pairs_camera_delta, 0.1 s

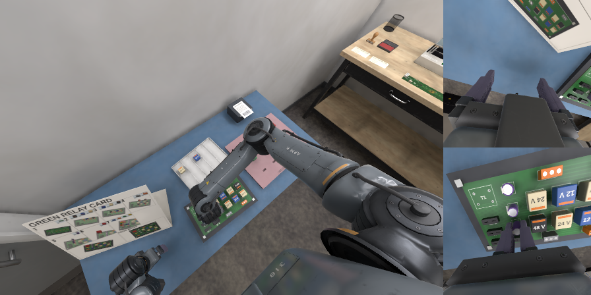R -43 323 770, 0 44 90, 82 -51 25, 16. L -268 450 646, 0 44 90, 68 -66 32, 94. Base. Camera 1738, 0 -44 -90

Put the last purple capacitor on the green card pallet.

R: position x=+0 y=+2 z=+4 rotation rx=+0.0 ry=-0.1 rz=+0.0 grip=-8 | L: position x=+0 y=+0 z=+0 | base forward=+0 left=+0 turn_left=+0.0
